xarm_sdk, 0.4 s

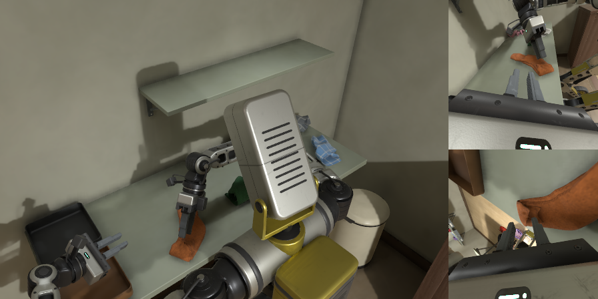R 322 90 67, -28 49 -82, 41 -71 -57, 35. L 353 275 141, 20 -94 -28, -91 -8 -40, 17. Base. Camera -303 468 917, 61 -52 -60, -65 -76 0
right.set_servo_cartesian([322.2, 89.8, 67.1, -145.3, 0.0, 30.0])
right.set_gripper_position(269)
left.set_servo_cartesian([353.0, 275.0, 141.1, -124.3, -60.7, -137.1])
left.set_gripper_position(135)
base.move(0.0, 0.0, 0.0)

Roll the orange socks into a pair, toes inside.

right.set_servo_cartesian([313.9, 103.0, 65.7, -159.4, 0.1, 29.9])
right.set_gripper_position(293)
left.set_servo_cartesian([353.1, 275.1, 141.2, -124.3, -60.7, -137.1])
